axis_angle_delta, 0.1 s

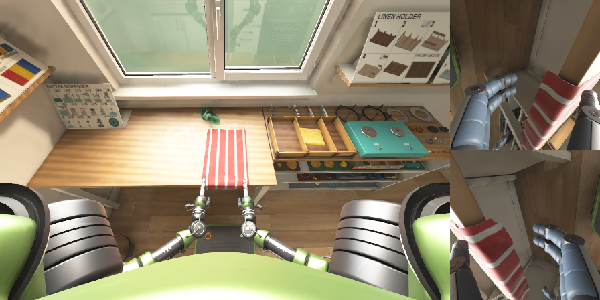R 340 -102 729, 62 11 -78, -79 12 -61, 101, tips 0 -97 132, 12 22 147, -12 21 147. L 343 112 731, 61 -12 -78, 79 10 61, 102, tips 0 97 132, 12 -21 146, -12 -21 147. Base. Head 0 58. Camera 99 0 1636, 53 0 -85, 0 -100 0

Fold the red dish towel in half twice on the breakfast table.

right position: 2.1 0.0 0.2; rotation: 0.00 -1.00 0.00 1.0; gripper: 10.1; thumb: 0.0 0.1 0.1; index: 0.0 0.0 0.0; middle: 0.0 0.0 0.0
left position: 2.1 -0.1 0.1; rotation: 0.00 -1.00 0.00 1.0; gripper: 10.1; thumb: 0.0 0.0 0.0; index: 0.0 0.0 0.0; middle: 0.0 0.0 0.0
